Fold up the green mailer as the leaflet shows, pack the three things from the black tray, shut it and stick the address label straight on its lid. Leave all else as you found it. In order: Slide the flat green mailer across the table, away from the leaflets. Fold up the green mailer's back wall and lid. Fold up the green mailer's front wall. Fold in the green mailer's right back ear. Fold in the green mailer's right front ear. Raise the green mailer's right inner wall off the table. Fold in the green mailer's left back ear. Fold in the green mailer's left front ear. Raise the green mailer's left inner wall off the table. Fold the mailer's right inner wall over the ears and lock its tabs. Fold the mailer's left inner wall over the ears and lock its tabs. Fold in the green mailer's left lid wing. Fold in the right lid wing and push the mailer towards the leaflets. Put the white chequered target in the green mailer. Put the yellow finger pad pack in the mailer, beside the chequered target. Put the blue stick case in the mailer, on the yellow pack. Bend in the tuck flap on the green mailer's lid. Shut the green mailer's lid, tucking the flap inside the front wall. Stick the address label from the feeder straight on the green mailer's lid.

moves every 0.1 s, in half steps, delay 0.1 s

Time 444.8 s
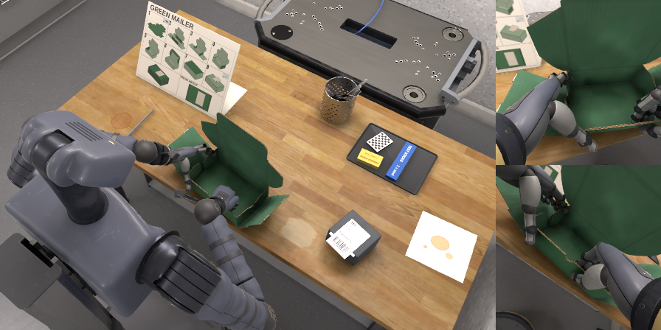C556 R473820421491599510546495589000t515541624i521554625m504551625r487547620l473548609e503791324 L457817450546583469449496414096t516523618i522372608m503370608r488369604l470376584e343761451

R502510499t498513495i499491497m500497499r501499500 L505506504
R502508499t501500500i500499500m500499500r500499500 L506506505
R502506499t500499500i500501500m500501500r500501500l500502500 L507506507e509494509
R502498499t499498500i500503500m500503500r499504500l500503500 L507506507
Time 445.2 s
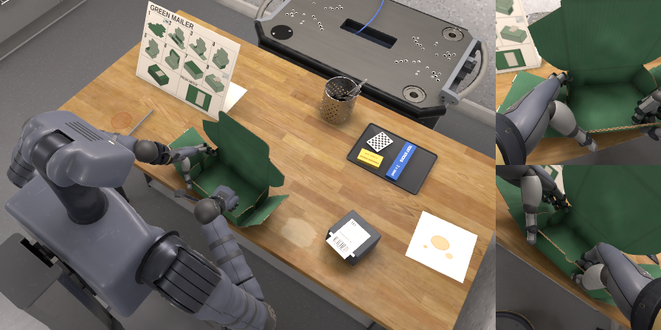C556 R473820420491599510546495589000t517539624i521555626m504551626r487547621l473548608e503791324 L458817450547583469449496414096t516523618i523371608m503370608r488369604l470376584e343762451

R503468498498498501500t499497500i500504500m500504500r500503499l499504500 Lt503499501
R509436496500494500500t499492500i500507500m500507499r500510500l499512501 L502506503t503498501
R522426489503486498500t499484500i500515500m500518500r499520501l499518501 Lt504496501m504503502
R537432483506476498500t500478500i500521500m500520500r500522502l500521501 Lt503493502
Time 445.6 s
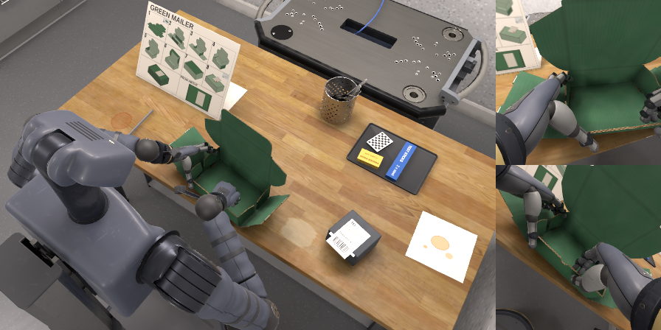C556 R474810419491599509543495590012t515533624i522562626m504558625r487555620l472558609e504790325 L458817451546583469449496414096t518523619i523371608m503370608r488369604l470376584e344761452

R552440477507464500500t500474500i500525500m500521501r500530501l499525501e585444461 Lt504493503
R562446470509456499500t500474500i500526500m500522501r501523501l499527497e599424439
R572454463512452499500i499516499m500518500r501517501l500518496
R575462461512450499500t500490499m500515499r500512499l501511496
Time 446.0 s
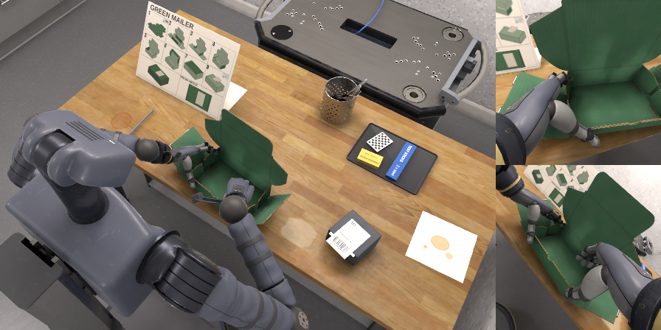C556 R486798414490599513516489598073t515502625i522594626m504587626r487588622l471591609e521779317 L458817451546583469449496414096t522518621i523371607m503369607r488369604l470376584e344761452

R580472460512450499500m500508499
R582480460512450499500i500501500
R579492463512454499500
R576500465512460499500
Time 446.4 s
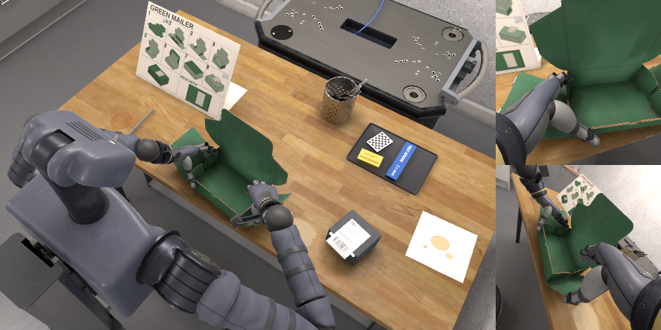C556 R503792405486598517478481596086t515496624i521597625m504597625r487598621l472598606e537754299 L458817451546583469449496414096t522518621i523371607m503369607r488369604l470376584e344761452

R574508466512460499500
R571516468510458497500e496492484
R565526470510458497500e488526497
R557540473512454499500e488544514
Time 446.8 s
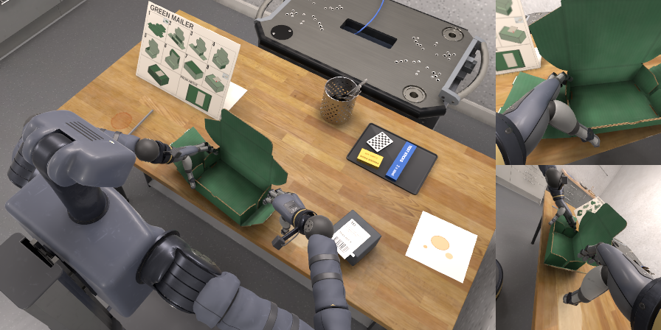C556 R518794397482596520450474583086t515496624i521597625m504597625r487598621l472598606e539743291 L458817451546583469449496414096t522518621i523371607m503369607r488369604l470376584e344761452

R548550478512452499500e492546530
R528536487507466500500
R509514496502486499500
R500502500
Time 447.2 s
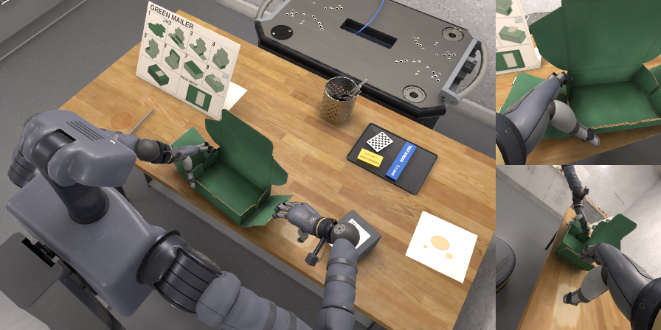C556 R526802393476595521430468564086t515496624i521597625m504597625r487598621l472598606e537751295 L459817451546583469449496414096t522518621i523371607m503369607r488369604l470376584e344761452

hold
Lt491507497
Lt493509496
R501502502i501500500 Lt494509495
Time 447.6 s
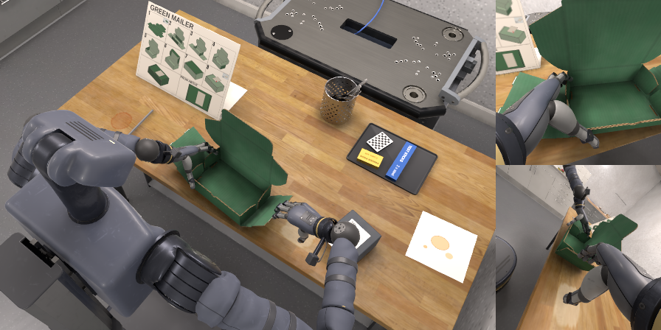C556 R526802393477595521430469564086t515496624i521597625m504597625r487598621l472598606e537751296 L458817451546583469449496414096t518521620i523371607m503369607r488369604l470376584e344761452

R500502503 Lt496505496
R500502503 Lt498503497
Lt503502499
hold
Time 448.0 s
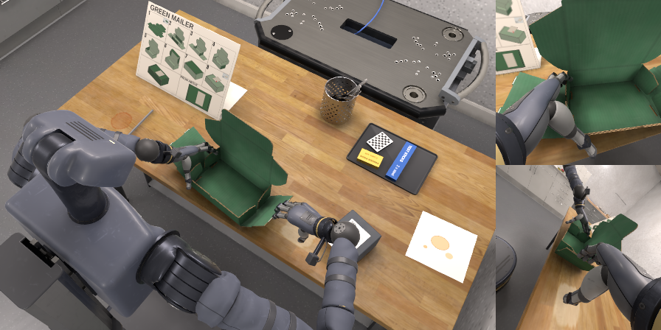C556 R526802393477595521430469564086t515496624i521597625m504597625r487598621l472598606e537751296 L458817451546583469449496414096t514529614i523371607m503369607r488369604l470376584e344761452

hold
Lt508501500
Lt509502499
R504504499 Lt504501499
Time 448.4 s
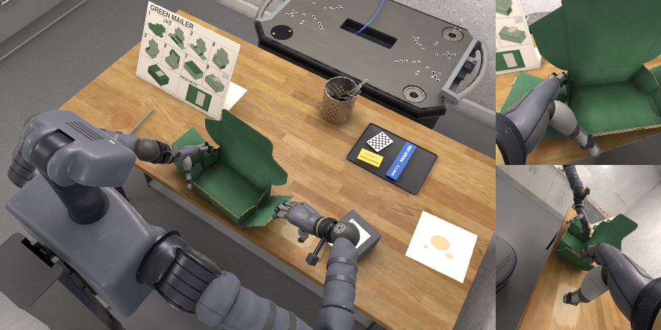C556 R526802393477595521430469564086t515496624i521597625m504597625r487598621l472598606e537752296 L458817451546583469449496414096t521530615i523371607m503369607r488369604l470376584e344761452

R513506493500498500500i500501500 Lt495501499
R514514495 Lt491499500
R507512500 Lt491499500
R500508503i499500500 Lt495499501
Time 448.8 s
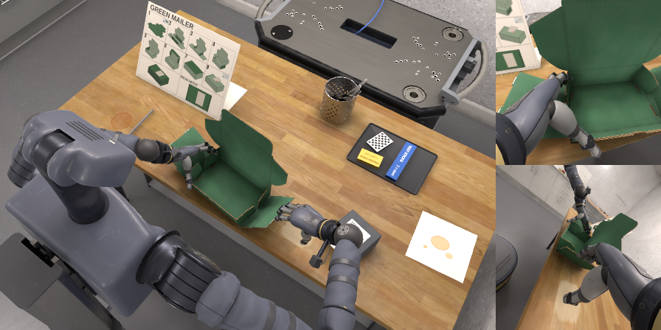C556 R528803392477595521429469563086t515496624i522597625m504597625r487598621l472598606e536752296 L458817451546583469449496414096t519531614i523371607m503369607r488369604l470376584e344761452

Lt500499501
R500500503500500500500 L500502503500500500500t506500500
Ri499502500 Lt508502499m504505502
Lt506500500
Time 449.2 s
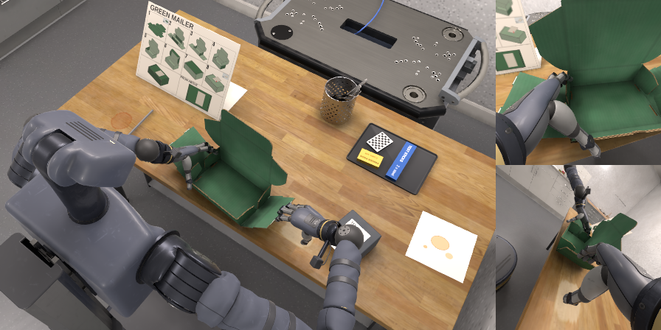C556 R529803392476595521429468563086t515496624i521597625m504597625r487598621l472598606e536752296 L458817451546583469449496414096t521531614i523371608m503369608r488369604l470376584e344761452

hold
Lt492500500
R498502501 Lt492499500
R500514503499500498500 L502502499496500501500t490499500
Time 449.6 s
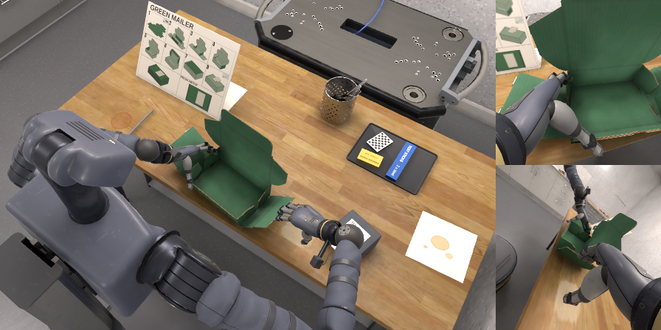C556 R529803392476595521429468563086t515496624i521597626m504597625r487598621l472598606e536752296 L458817451546583469449496414096t522530615i523371608m503370607r488369604l470376584e344761452

R499530508496500498500 L503504500494500502500t493499500
R488536521 Lt499498501
R479534532 L503506498t509499501m505506503
R471524538i499507498 Lt516499500i495501500m506507504
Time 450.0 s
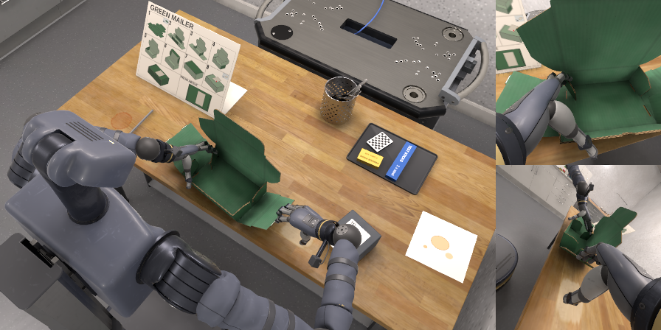C556 R528808394476595520429469563083t515496624i521590627m504597625r487598621l472598606e536755298 L458817452546583468450495414096t516530614i523369606m500368606r488369604l470376584e345760453

R466518539499502498500i499512498 Lt516500499i495505503m506505503
R471510535502502499500i499512497 Lt501501499i498509506m504497499
R477502529505502504500i500504499 Lt490501500m502494497
R480500524511500512500i501498500 Lt487500501m501493497
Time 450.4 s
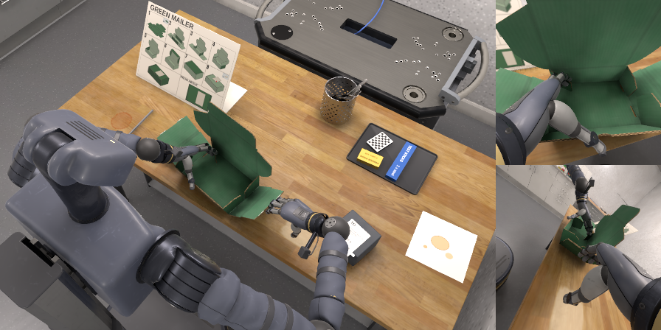C556 R522811402476595521429468563088t515496624i520601624m504597625r487598621l472598606e534760304 L459818451546583467449494414096t528530614i521372608m504373609r488369604l470376584e345761452

R485498521518500519500 Li497497498m502502501
R488496518522500524500i500497501 Lt496500500
R489498515523500525500
R493500510516500518500
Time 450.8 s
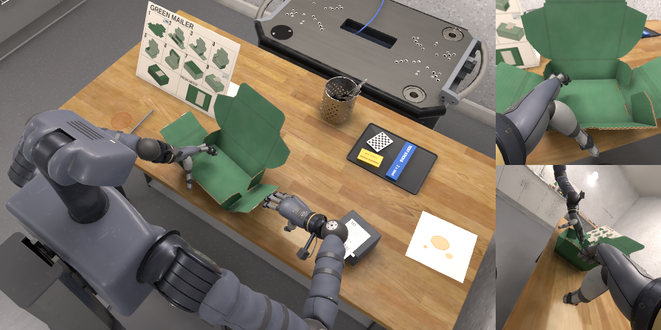C556 R518810407462586534436449557087t515496624i521598625m504597625r487598621l472598606e531766306 L459818451546583467449494414096t517530615i518371607m506373608r488369604l470376584e345761452

R496500505
hold
hold
hold
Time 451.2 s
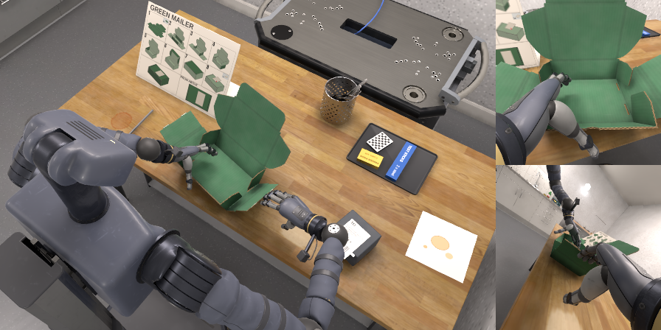C556 R517810408457582538439443555086t515496624i521597625m504597625r487598621l472598606e528769307 L459818451546583467449494414096t517530615i518371607m506373609r488369604l470376584e345761452

hold
hold
R499500498
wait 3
R514484478493510493500e513468463 L500474500t499500499i503505504m498502504r500505505l501503504
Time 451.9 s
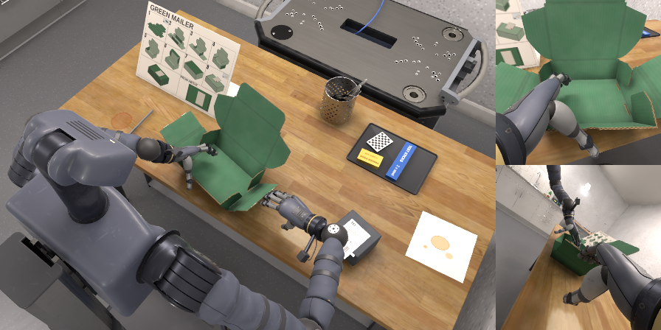C556 R517810408458582538439443555086t515496624i521597625m504597625r487598621l472598606e528769307 L459818451546583467449494414096t517530615i518371607m506373609r488369604l470376584e345761452

R521464460487518485500e525440435 L498448504t499506492i503499500m498496499r499500500l500499499
R507438475480514480500 L495442514502502499500t500506492r500499499
R486422505474506477500 L490454527t498504494
R472428530468502473500 L487466547503504498500t499502497
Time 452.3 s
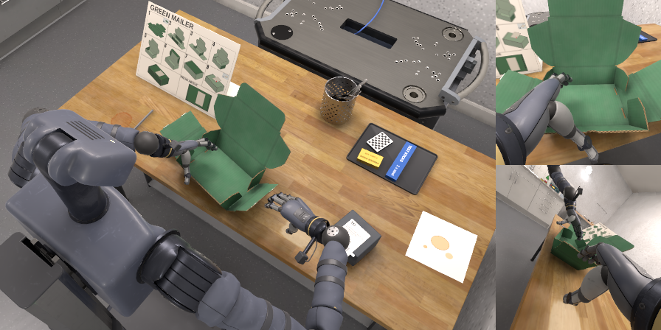C556 R519802403469589533439455565086t515496624i521597625m504597625r487598621l472598606e533759298 L458809452546583467449494414096t516535608i521371608m504371609r487370605l470376584e344756455

R464446539467504472500 L482474557503506498500t499501499
R456460542466506473500 L477482571503508498500
R452472542466508473500 L475490575505510496500
R448488547466510473500 L485496551
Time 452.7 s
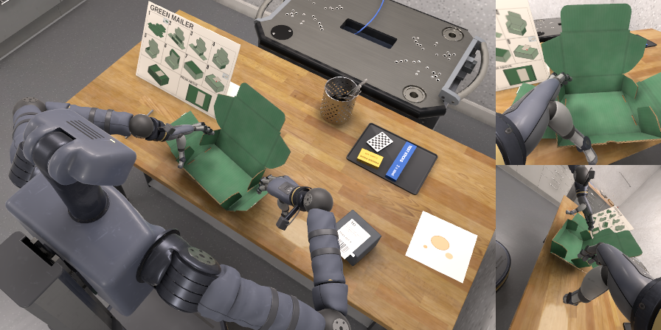C556 R513790409489599510435485574086t515496624i521597625m504598625r487598621l472598606e541752310 L454803465545583467445497417096t515536606i521370607m504369608r488370605l469375583e340748457

R444504553465510471500 L494500519
R443516554465510471500
R444524553465510471500
R443536551463510470500
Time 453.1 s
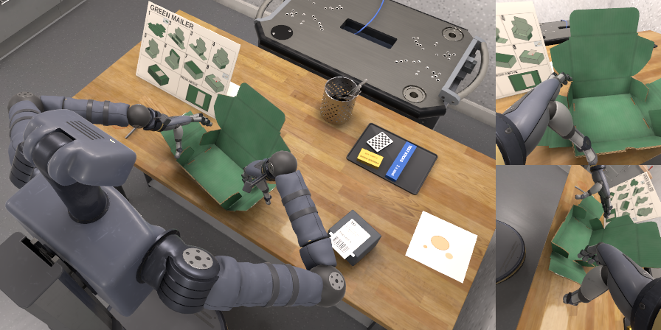C556 R502791419510598483441520578086t515496624i521597625m504598625r487598621l472598606e540754337 L452803471545583467443499418096t515537606i521370607m504369608r488370604l469375583e338745458

R445542547467510472500
R465528530480506482500
R487510509
hold
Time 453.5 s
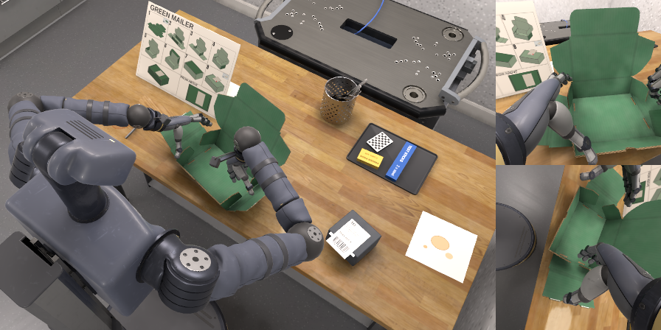C556 R492798428526588460452548574086t515496624i521597625m504598625r487598621l472598606e530755362 L452803471546583467443499418096t515537606i521370607m504369608r488370604l469375583e338745458

R502500496
hold
L498500501
R498500501
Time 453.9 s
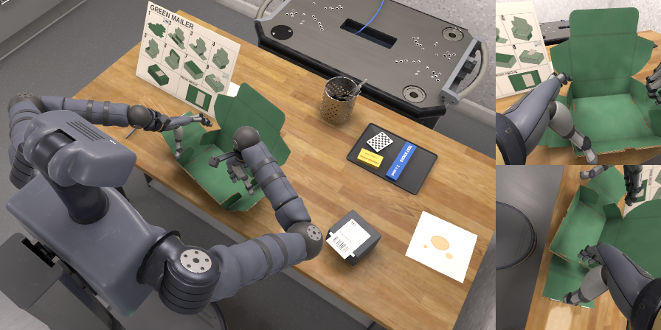C556 R492798427526588460452548574086t515496624i521597625m504598625r487598621l472598606e530755362 L453803471545583467443499418096t515537606i521370607m504369608r488370604l469375583e338745458

R498500501
hold
hold
R500500500
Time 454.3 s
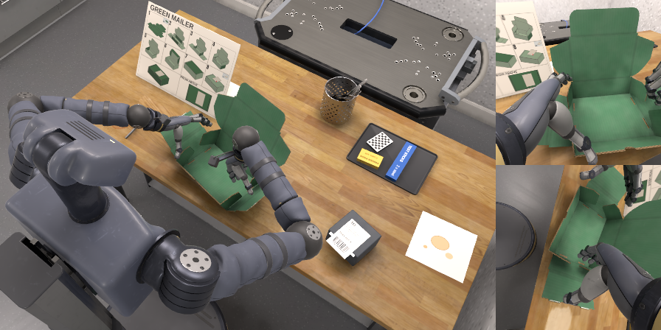C556 R492798428526588460452547574086t515496624i521597625m504598625r487598621l472598606e530755362 L452803471545583467443499418096t515537606i521370607m504369608r488370604l469375583e338745458

hold
Rt505503501i501503499
Rt531520501i502513496m500509500r500504500l500501500
Rt553548489i503527488m500525497r499515497l498505497
Rt551572469i504534480m500545484r497530490l493515491
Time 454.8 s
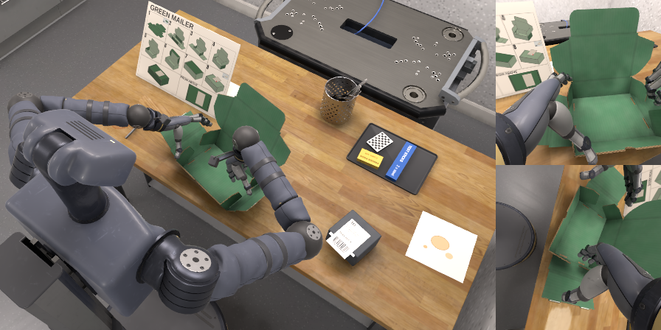C556 R492798428526588460452547574085t526501626i522602624m504600626r487599621l472598606e530755362 L452803471545583467443499418096t515537606i521370607m504369608r488370604l469375583e338745458

Rt518580454i504530479m500539482r496537481l490521484
R500500500t486562461i503517485m500527482r497529481l491519484
Rt483532479i501509491m501512490
Rt486514491m501505494r499506494l497505494
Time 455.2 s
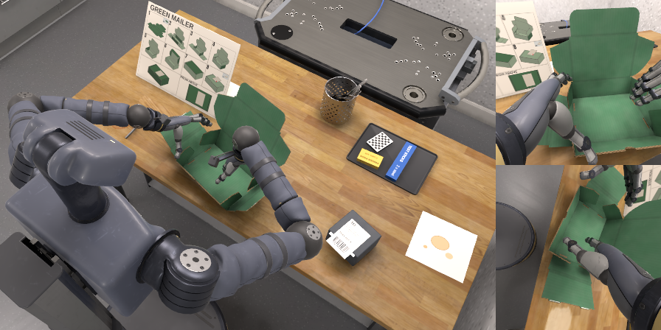C556 R492798428526588460452547574039t570590582i526641601m504648608r483639604l463616593e530755362 L452803471545583467443499418096t515537606i521370607m504369608r488370604l469375583e338745458

Rt493505498l498503496
R496522505
R491562511i501502497
R488588514
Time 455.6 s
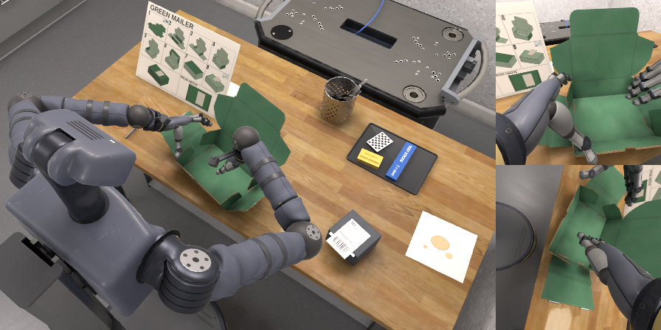C556 R491800428526588460452547574029t556604574i526643598m505653602r482645598l461619590e530755362 L452803471545583467443499418096t515537606i521370607m504369608r488370604l469375583e338745458

R490588510t501500500
R495578504i500501498l500501499
R502566496i500502497
R503548493i500502497
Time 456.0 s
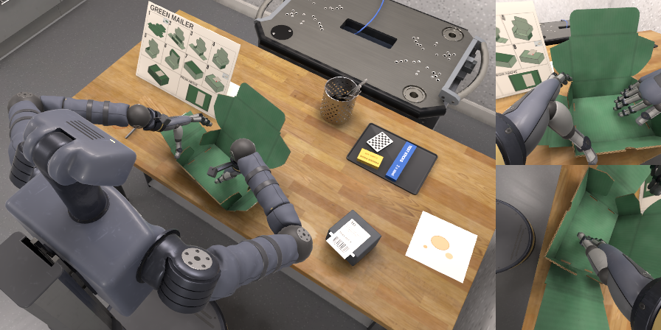C556 R489818431526588460452548574029t557603574i527642599m505653602r482645598l461619590e524762362 L452803471545583467443499418096t515537606i521370607m504369608r488370604l469375583e338745458

R503530493t499500500m499499502l500500499
Rm499499502
Rl500501499
Rl499504496
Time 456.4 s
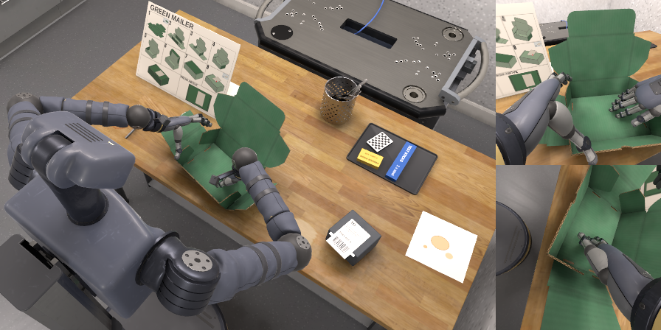C556 R490822430524590465451543576031t556604574i527641600m505658596r482645598l461618591e524765359 L452802470545583467443499418096t515537606i521370607m504369608r488370604l469375583e338745458

Rm498496506 L502502503
L507514510498502501500
Rm499494508l500500499 L511532522495504504500
Rm499493509 L514540529494506505500
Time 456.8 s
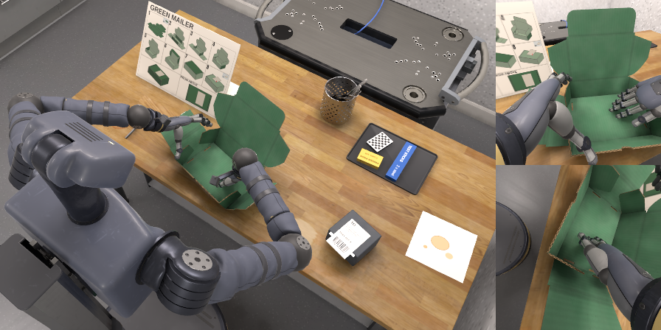C556 R490822430524591465451542576031t556604574i527641600m505658596r482645598l460621587e525765359 L453804471545583467442498418096t515537606i521370607m504369608r488370604l469375583e339745458

Rm499492509 L514538529492506506500e533496518
Rm499492509l499503496 L510534520487510509500e535486521
Rm499492510 L503526510482514513500e532482521
Rm499490511 L496514498m500501501e514488509
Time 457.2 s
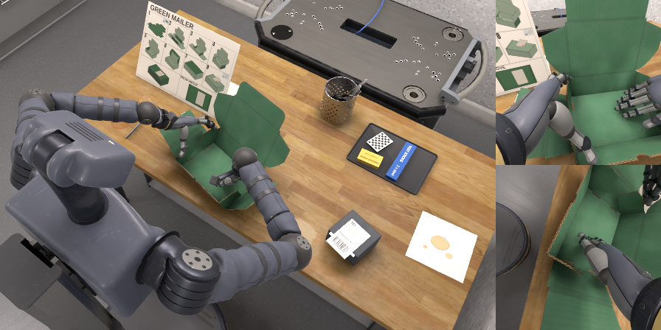C556 R489822431524591466451542576031t556604574i527641600m505657598r482645598l461619590e525765359 L455812476539582458438490422096t515537606i521370607m504369607r488370604l469375583e346744462

R503516493l500503496 L489508485e492494499
Rm498491510 L485508479
Rm499489511 L485508479i498501500m502503502
Rm499488512 L486510481
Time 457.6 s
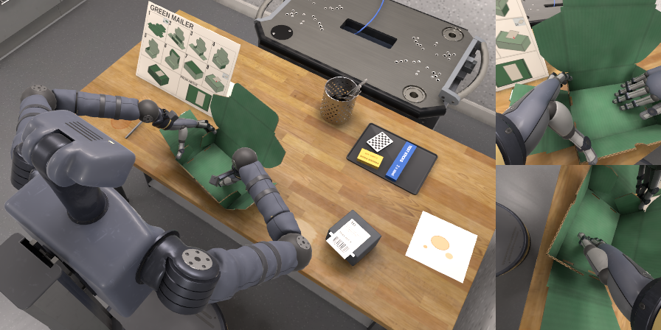C556 R489822431524591466451542576030t556604574i527641600m504656599r482645598l461620588e525765359 L453813473535581454435485425096t515537606i523369607m503367607r488370604l469375583e347743463

Rm500488513 L489514481i497501500m503504502
L497520482505494496500m503505503
Rm500488513 L506526484515486489500i496500500e481548470
Rm500487513 L506522488510490490500m503506503e485546472
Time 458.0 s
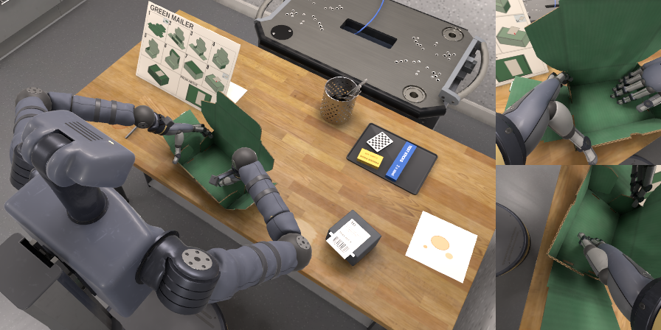C556 R489822431524591466451541576030t556604574i527641600m504655600r482645598l461621588e525765359 L451815470537582457437488423096t515537606i523371607m503367607r488370604l469375583e343744461

Li495500500m504506503e495520489
Rm500487513
Rm501487513 L504506499497500502500i494500499
Rm501486513 Li494500499m505506503
